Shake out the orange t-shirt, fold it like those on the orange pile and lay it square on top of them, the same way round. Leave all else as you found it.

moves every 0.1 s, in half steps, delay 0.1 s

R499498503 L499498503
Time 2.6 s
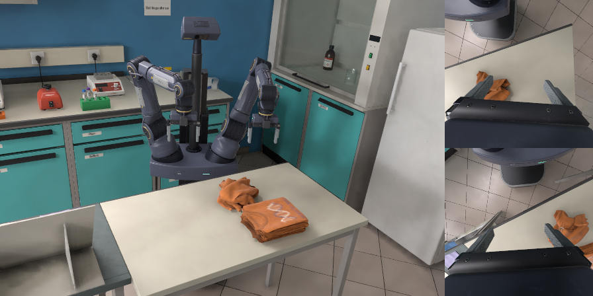C525 R465671626500600500600500510110e409607680 L554676645500600500599500510110e551609722

R499496503 L499496503
R499486503e500488500 L499486503e500488500
R499474503e500474500 L499474503e500474500
R499462503e500462500 L499462503e500462500
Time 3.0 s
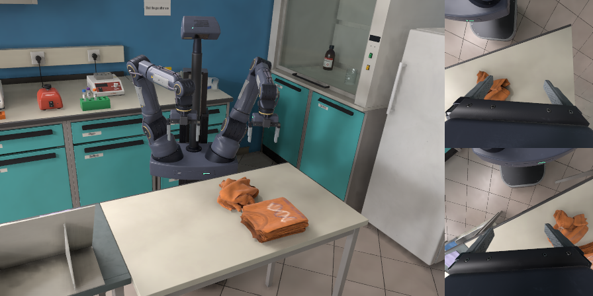C525 R465669626500600500600500510110e409606680 L554674645500600500599500510110e551608722

R499452503e500458500 L499452503e500458500
R498446501e500458500 L498446501e500458500
R498452501e500458500 L498450501e500458500
R499458503e500458500 L499456503e500458500
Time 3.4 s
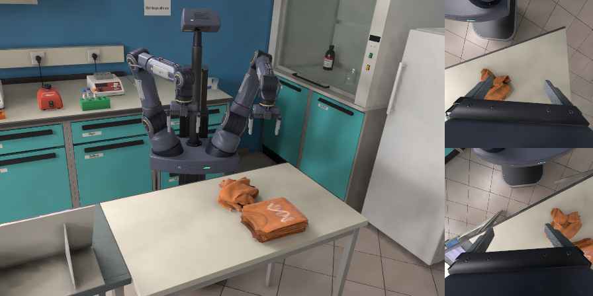C525 R465659626500600500600500510110e409598680 L553664645500600500599500510110e551600722

R499458503e500456500 L499458503e500456500
R499456503e500456500 L499456503e500456500
R499456503e500456500 L499456503e500456500
R499454503e500456500 L501454502e500456500
